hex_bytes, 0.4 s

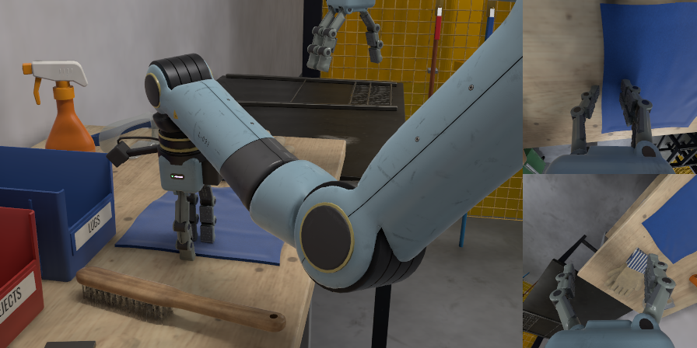R 146 192 1036, 0 100 0, -83 0 -55, 104. L -94 387 758, 2 99 10, 23 -10 97, 36. Camera 398, 0 35 94, 100 0 0

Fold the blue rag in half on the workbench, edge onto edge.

8017FF80080080080000280180080C8007EC7FFFF7
